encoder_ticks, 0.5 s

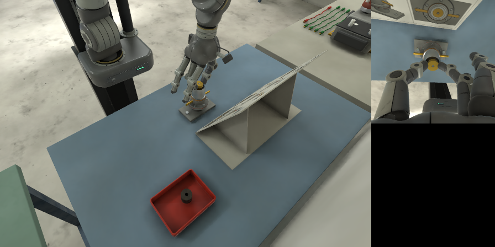R joints -12 8 18 113 -27 71 96, 455 197 147, 1 -7 -100, 13 -99 7, 22, tips 0 -24 175, 30 94 176, 0 21 177, -30 94 176. Torso joints 669. Camera 878 -164 631, -49 35 -80, 57 82 1
1911,2140,2255,3339,1741,2858,3143,22,0,-24,175,30,94,176,0,21,177,-30,94,176,669

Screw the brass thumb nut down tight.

1909,2142,2252,3337,1742,2860,3169,7,0,-8,169,30,94,176,0,-7,165,-30,94,176,669
